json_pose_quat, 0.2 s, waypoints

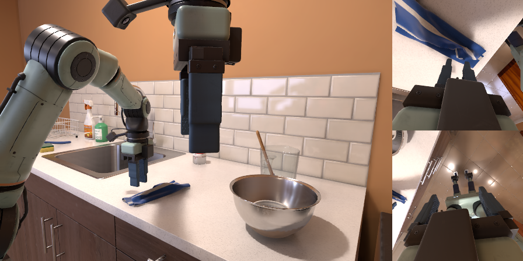R 296 24 273, 0 0 -100, 0 -100 0, 94. L 182 475 53, 0 1 -100, -53 -85 0, 28. Camera 258 -250 317, 14 98 -15, 99 -14 1
{"right": {"position": [0.296, 0.024, 0.273], "rotation": [0.000, -1.000, 0.000, 0.000], "gripper": 0.094}, "left": {"position": [0.182, 0.475, 0.053], "rotation": [0.003, -0.962, 0.275, 0.002], "gripper": 0.028}}

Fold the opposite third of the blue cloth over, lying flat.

{"right": {"position": [0.297, 0.024, 0.273]}, "left": {"position": [0.182, 0.472, 0.049], "rotation": [0.007, -0.993, 0.121, 0.002]}}
